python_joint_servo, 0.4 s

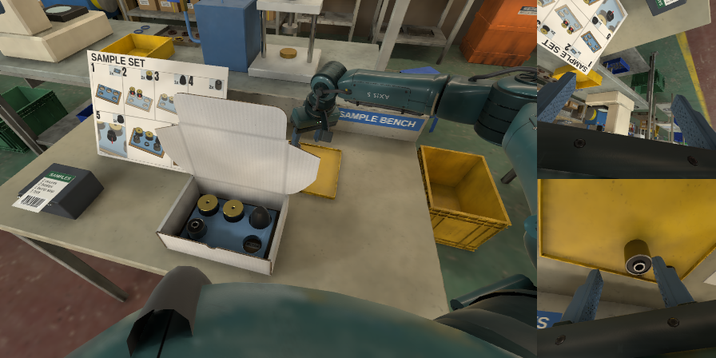R joints 80 46 -93 79 -104 65 -145, 591 -285 95, 28 1 -96, -3 100 0, 57. L joints 119 45 -89 93 -103 93 -119, 562 264 456, 60 18 -78, -27 96 1, 110. Torso joints 437. Base. Head -17 49. Camera 104 -23 542, 63 -20 -75, -30 -96 0
right.servo_j([1.405, 0.796, -1.625, 1.383, -1.820, 1.139, -2.522])
right.gripper.move(0.057)
left.servo_j([2.082, 0.793, -1.547, 1.629, -1.800, 1.627, -2.086])
left.gripper.move(0.110)
torso.move(0.437)
base.move(0.000, 0.000, 0.000)
head.move(-0.301, 0.849)

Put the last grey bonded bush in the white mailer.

right.servo_j([1.378, 0.700, -1.623, 1.249, -1.814, 1.105, -2.573])
